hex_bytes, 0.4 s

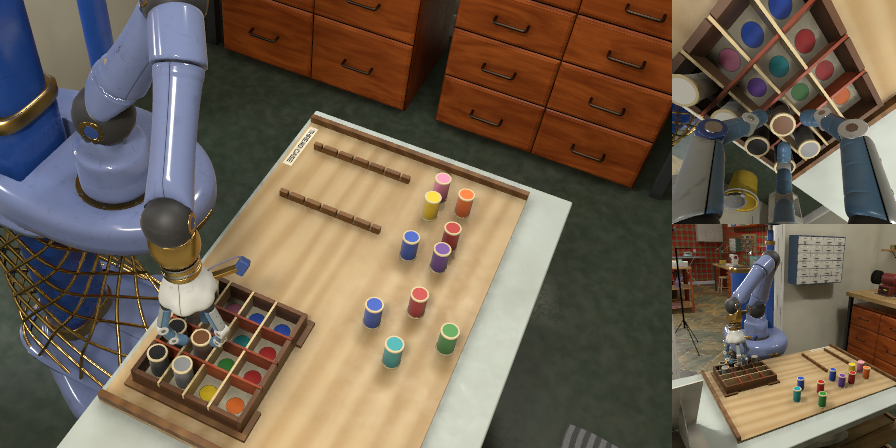R -156 1085 709, 12 99 -7, -12 -5 -99, 43, tips 0 -30 147, 26 14 146, -25 15 147. Base. Camera 1172, 4 75 66, 100 -6 0

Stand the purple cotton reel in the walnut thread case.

B775BE7618277D577EB18800800800800800800800800800800800800
